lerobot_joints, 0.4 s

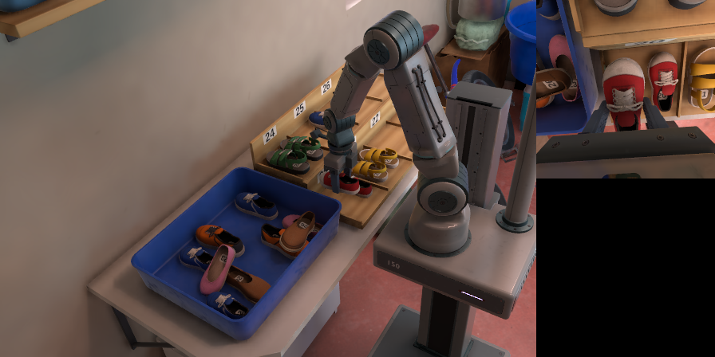R joints 68 15 -35 139 17 30 -27, 1 -313 110, 0 0 -100, -100 1 0, 55. Torso joints 609. Base. Camera 1026 307 1076, -59 -52 -61, -58 80 -12
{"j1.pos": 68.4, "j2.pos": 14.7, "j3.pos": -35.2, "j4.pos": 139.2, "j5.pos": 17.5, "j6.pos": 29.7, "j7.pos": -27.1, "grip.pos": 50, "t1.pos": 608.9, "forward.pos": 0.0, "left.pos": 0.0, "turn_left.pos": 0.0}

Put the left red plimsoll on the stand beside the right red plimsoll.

{"j1.pos": 80.5, "j2.pos": 23.9, "j3.pos": -24.3, "j4.pos": 141.0, "j5.pos": 30.7, "j6.pos": 19.4, "j7.pos": -41.8, "grip.pos": 41, "t1.pos": 609.0, "forward.pos": 0.0, "left.pos": 0.0, "turn_left.pos": 0.0}
